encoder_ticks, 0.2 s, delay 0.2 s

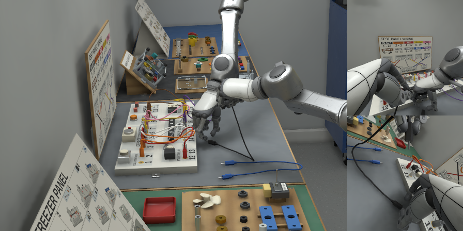R joints 91 27 -128 94 11 -20 108, 614 53 23, 0 0 -100, 67 74 0, 12, tips 16 31 122, 18 71 124, 7 47 80, -11 43 71. L joints 23 62 -53 128 -4 -34 102, 565 143 167, 26 -62 -74, -93 3 -35, 0, tips 17 -39 134, 18 -61 135, 7 -48 68, -11 -47 60. Torso joints 801. Base. Camera 664 1783 734, 3 -94 -34, -100 -2 -5
3082,2356,597,3115,2174,1818,3276,12,16,31,122,18,71,124,7,47,80,-11,43,71,2307,2749,1445,3503,2000,1660,3212,0,17,-39,134,18,-61,135,7,-48,68,-11,-47,60,801,0,0,2048

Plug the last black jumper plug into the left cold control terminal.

3053,2343,604,3096,2169,1805,3272,12,16,30,122,18,71,123,7,47,80,-11,43,71,2307,2749,1446,3503,2000,1660,3212,0,22,-74,117,24,-26,116,7,-48,68,-11,-47,60,801,0,0,2048
